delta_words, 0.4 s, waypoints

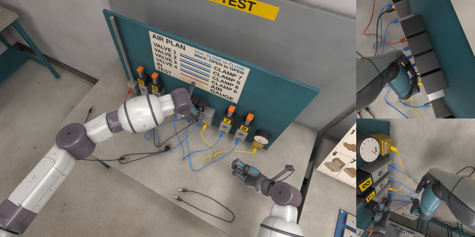R 209 971 294, -76 4 65, 3 100 -2, 8, tips 24 38 133, 26 79 136, 9 54 93. L 73 1018 536, 70 71 -9, 65 -68 -33, 0, tips 24 -45 133, 27 -71 136, 9 -56 79. Base. Camera 1949, -3 88 47, 100 3 0

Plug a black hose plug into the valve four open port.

R right 1 down 1 away 1 tipaway 0 open 1t500499500i500500500m500500499 L right 6 away 10 tipaway 0t505479488i504521486m500500500 B500500500
